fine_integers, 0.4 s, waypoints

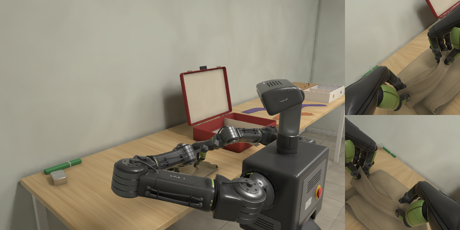R 470 -86 68, 26 17 -95, 94 20 29, 3, tips 17 36 124, 22 54 127, 4 55 127, -13 47 122, -28 49 109. L 470 59 69, 26 -18 -95, -93 22 -29, 0, tips 18 -37 125, 22 -51 126, 7 -47 125, -13 -46 122, -28 -49 109. Base. Camera -290 834 628, 67 -69 -26, -72 -69 -2
46963,-8641,6765,18763,23517,4543,317,1730,3632,12400,2247,5386,12671,418,5510,12720,-1290,4702,12187,-2762,4873,10920,47017,5853,6889,-18552,23766,-4621,0,1778,-3675,12474,2224,-5083,12586,742,-4670,12500,-1286,-4634,12161,-2752,-4909,10927,0,0,0

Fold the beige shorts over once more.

46791,-8755,6225,18712,23493,4553,0,1912,6975,10782,1812,2794,11466,439,4217,12030,-1287,4770,12180,-2799,4924,10915,46891,5850,6272,-18473,23701,-4622,0,2016,-7323,10646,1789,-2799,11459,495,-3795,11971,-1291,-4649,12169,-2745,-4906,10927,2,1,0
